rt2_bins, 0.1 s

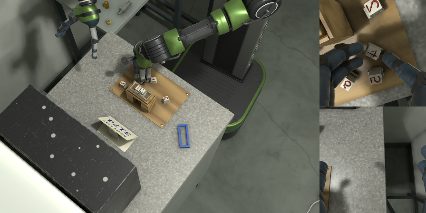R 532 -374 170, 63 -8 -78, -5 -100 6, 126, tips 0 -75 146, 12 74 147, -12 74 147. L 470 -172 33, 26 -8 -96, -57 -81 -9, 26, tips 0 22 145, 12 -21 146, -12 -21 147. Camera 1011 249 1324, -34 -21 -92, -52 86 0

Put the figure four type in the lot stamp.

0 128 128 128 128 128 128 0 128 128 128 128 128 128 128 128 128 128 128 128 128 128 128 206 128 126 128 128 129 127 128 130 128
